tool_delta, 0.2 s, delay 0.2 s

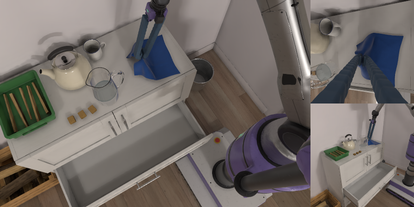R -64 1075 697, -26 96 -9, 90 27 33, 4. Camera 2021, 1 93 37, 100 -1 0

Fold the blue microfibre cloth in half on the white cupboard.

R499519481517499500498
